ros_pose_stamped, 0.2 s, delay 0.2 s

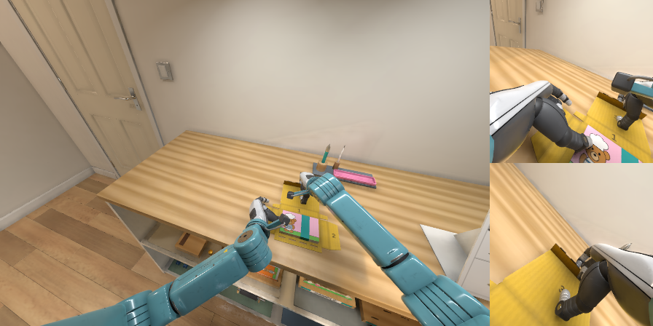R 645 -108 7, 20 1 -98, 98 5 20, 32, tips 16 15 108, 15 81 109, 6 44 74. L 526 -8 25, 58 -58 -56, -70 -71 1, 50, tips 17 -2 125, 15 -91 125, 6 -44 74. Base. Head 12 38. Camera 159 18 506, 77 16 -62, 21 -98 0
right_pose: {position: {x: 0.6450, y: -0.1078, z: 0.0069}, orientation: {x: 0.685, y: 0.721, z: 0.073, w: 0.070}}
right_gripper: {position: 0.0323}
right_thumb: {thumb_x: 0.0162, thumb_y: 0.0152, thumb_z: 0.1081}
right_index: {index_x: 0.0153, index_y: 0.0813, index_z: 0.1086}
right_middle: {middle_x: 0.0061, middle_y: 0.0438, middle_z: 0.0741}
left_pose: {position: {x: 0.5261, y: -0.0084, z: 0.0255}, orientation: {x: 0.819, y: -0.333, z: 0.430, w: 0.182}}
left_gripper: {position: 0.0499}
left_thumb: {thumb_x: 0.0172, thumb_y: -0.0023, thumb_z: 0.1245}
left_index: {index_x: 0.0151, index_y: -0.0909, index_z: 0.1251}
left_middle: {middle_x: 0.0062, middle_y: -0.0435, middle_z: 0.0743}
base: {forward: 0.0000, left: 0.0000, turn_left: 0.000}
head: {pan: 0.211, tilt: 0.664}

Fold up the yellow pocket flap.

right_pose: {position: {x: 0.6293, y: -0.1063, z: 0.0031}, orientation: {x: 0.689, y: 0.725, z: 0.003, w: 0.003}}
right_gripper: {position: 0.0334}
right_thumb: {thumb_x: 0.0163, thumb_y: 0.0123, thumb_z: 0.1082}
right_index: {index_x: 0.0164, index_y: 0.0753, index_z: 0.1069}
right_middle: {middle_x: 0.0061, middle_y: 0.0433, middle_z: 0.0742}
left_pose: {position: {x: 0.5263, y: -0.0080, z: 0.0198}, orientation: {x: 0.821, y: -0.337, z: 0.427, w: 0.174}}
left_gripper: {position: 0.0490}
left_thumb: {thumb_x: 0.0091, thumb_y: -0.0033, thumb_z: 0.1242}
left_index: {index_x: 0.0148, index_y: -0.0906, index_z: 0.1251}
left_middle: {middle_x: 0.0061, middle_y: -0.0435, middle_z: 0.0744}
base: {forward: -0.0001, left: 0.0000, turn_left: 0.000}
head: {pan: 0.208, tilt: 0.665}
